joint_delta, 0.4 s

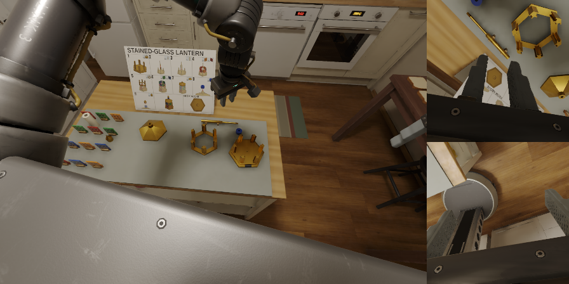R joints -26 135 30 127 -61 28 157, 404 -378 398, 0 0 -100, 0 -100 0, 110. L joints 114 4 -123 98 -61 10 -132, 548 82 271, 17 7 -98, -72 69 -8, 26. Torso joints 837. Base. Head 15 59. Camera 115 17 717, 49 13 -86, 26 -97 0

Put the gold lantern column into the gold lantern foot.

R500500500499500500500500 L385457445360456435695500 B500500500 E499500
